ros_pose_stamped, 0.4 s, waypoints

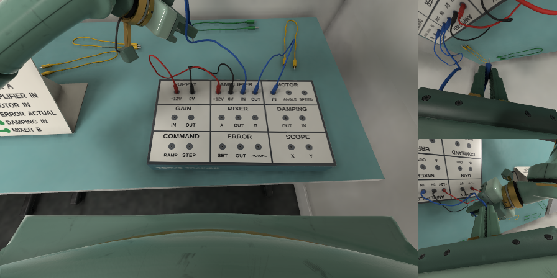R 523 34 350, -9 45 -89, -23 86 46, 3. L 573 45 220, 46 -57 -68, 77 64 -1, 11. Base. Head 0 66. Camera 179 0 499, 40 0 -91, 0 -100 0
right_pose: {position: {x: 0.5233, y: 0.0339, z: 0.3502}, orientation: {x: 0.123, y: -0.964, z: -0.235, w: 0.019}}
right_gripper: {position: 0.0025}
left_pose: {position: {x: 0.5728, y: 0.0452, z: 0.2196}, orientation: {x: 0.390, y: 0.829, z: -0.174, w: 0.361}}
left_gripper: {position: 0.0107}
base: {forward: 0.0000, left: 0.0000, turn_left: 0.000}
head: {pan: 0.001, tilt: 1.154}

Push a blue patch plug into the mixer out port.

right_pose: {position: {x: 0.5226, y: 0.0220, z: 0.3432}, orientation: {x: 0.152, y: -0.962, z: -0.225, w: 0.021}}
right_gripper: {position: 0.0003}
left_pose: {position: {x: 0.5636, y: 0.0366, z: 0.2192}, orientation: {x: 0.390, y: 0.829, z: -0.173, w: 0.361}}
left_gripper: {position: 0.0000}
base: {forward: -0.0003, left: -0.0001, turn_left: -0.001}
